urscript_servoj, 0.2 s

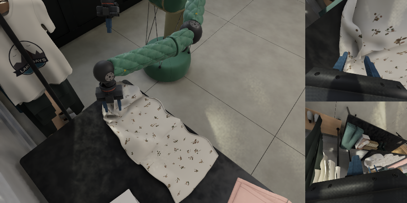R joints 94 23 -84 107 71 -71 52, 767 156 966, 43 38 -82, -59 80 7, 0. L joints 88 36 -75 48 68 -92 61, 1062 505 885, 13 17 -98, -78 63 0, 51. Torso joints 495. Camera 1302 955 1680, -41 -36 -84, -68 74 2
servoj([1.6459, 0.3947, -1.4650, 1.8622, 1.2417, -1.2317, 0.9154]) # right
rq_move(255) # right
servoj([1.5283, 0.6244, -1.3150, 0.8411, 1.1953, -1.6117, 1.0698]) # left
rq_move(138) # left
set_torso([0.495])

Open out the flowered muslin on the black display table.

servoj([1.6458, 0.3952, -1.4649, 1.8631, 1.2413, -1.2314, 0.9158]) # right
servoj([1.5191, 0.6322, -1.3438, 0.8518, 1.2139, -1.5813, 1.0827]) # left
